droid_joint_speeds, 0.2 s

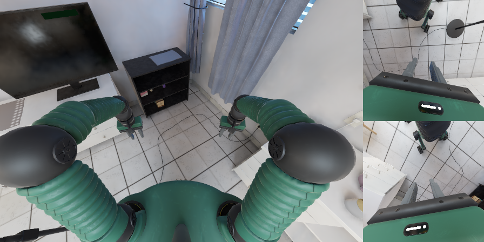R joints -1 16 -10 113 3 52 3, 440 -250 973, 0 0 -100, 24 97 0, 40. L joints 19 15 13 113 -5 51 10, 438 252 971, 0 0 -100, -25 97 0, 41. Torso joints 608. Base. Head 0 54. Camera 105 0 1585, 58 0 -81, 0 -100 0

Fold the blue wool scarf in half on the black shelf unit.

[0.01, -0.01, 0.00, 0.01, 0.00, 0.00, -0.01, 0.64, -0.01, -0.01, 0.00, 0.01, 0.00, 0.00, 0.01, 0.63, 0.000, 0.303, -0.052, 0.05, 0.00, 0.00]
